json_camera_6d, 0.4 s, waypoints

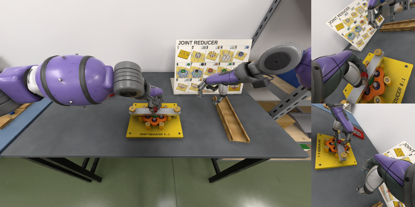R 223 -21 441, 0 70 71, -70 -51 50, 45, tips 14 17 124, 24 77 126, 6 77 125, -10 40 66. L -2 22 454, 0 71 71, -50 61 -61, 15, tips 14 -31 124, 24 -60 125, 7 -63 125, -10 -43 56. Base. Head 0 45. Camera 418, 0 -71 -71
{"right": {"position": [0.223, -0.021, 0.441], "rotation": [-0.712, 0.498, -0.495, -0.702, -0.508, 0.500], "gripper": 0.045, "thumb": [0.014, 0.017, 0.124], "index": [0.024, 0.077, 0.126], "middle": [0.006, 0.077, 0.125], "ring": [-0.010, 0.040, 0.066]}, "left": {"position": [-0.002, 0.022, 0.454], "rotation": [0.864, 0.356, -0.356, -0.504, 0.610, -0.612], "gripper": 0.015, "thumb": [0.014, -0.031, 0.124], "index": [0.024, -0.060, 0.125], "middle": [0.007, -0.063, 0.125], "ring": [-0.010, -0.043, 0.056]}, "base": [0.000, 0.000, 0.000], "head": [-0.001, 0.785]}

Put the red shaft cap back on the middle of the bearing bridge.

{"right": {"position": [0.222, -0.021, 0.441], "rotation": [-0.712, 0.498, -0.495, -0.702, -0.508, 0.500], "gripper": 0.045, "thumb": [0.015, 0.017, 0.124], "index": [0.024, 0.077, 0.126], "middle": [0.006, 0.077, 0.125], "ring": [-0.010, 0.040, 0.066]}, "left": {"position": [-0.002, 0.027, 0.458], "rotation": [0.864, 0.359, -0.354, -0.504, 0.613, -0.609], "gripper": 0.001, "thumb": [0.018, -0.063, 0.110], "index": [0.021, -0.046, 0.119], "middle": [0.006, -0.046, 0.118], "ring": [-0.010, -0.043, 0.056]}, "base": [0.000, 0.000, 0.000], "head": [0.001, 0.784]}
